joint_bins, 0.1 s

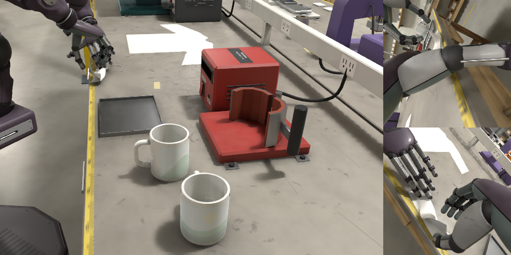R joints -84 43 -8 99 -11 18 17, 257 400 943, 2 5 -100, 34 94 6, 41, tips 15 14 140, 21 69 141, 4 70 141, -12 71 136, -27 73 121. L joints -10 -60 -65 123 -15 60 -113, 153 566 861, 44 19 -88, -66 73 -18, 114, tips 127 22 46, 23 -148 121, 5 -171 116, -18 -155 118, -41 -136 96. Torso joints 425. Camera 1119 -381 1366, -45 74 -50, 84 54 3

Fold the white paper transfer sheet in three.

128 128 128 128 128 128 128 69 128 130 128 128 126 128 128 126 128 128 126 128 128 126 128 128 128 128 128 128 128 128 255 128 128 128 128 128 128 128 128 128 128 128 128 128 128 128 128
